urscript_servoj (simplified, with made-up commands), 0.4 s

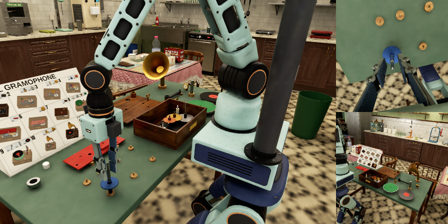R joints -61 27 -14 122 11 33 38, 297 298 96, 0 -1 -100, 0 -100 1, 30. Torso joints 355. Base. Camera -115 661 530, 46 -78 -42, -85 -52 3
servoj([-1.0562, 0.4726, -0.2471, 2.1302, 0.1984, 0.5718, 0.6681])
rq_move(200)
set_torso([0.355])
set_base([0.000, 0.000, 0.0000])

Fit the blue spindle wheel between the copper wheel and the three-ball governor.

servoj([-1.0399, 0.4913, -0.2329, 2.1439, 0.2136, 0.5310, 0.6491])
set_base([0.000, 0.000, 0.0001])
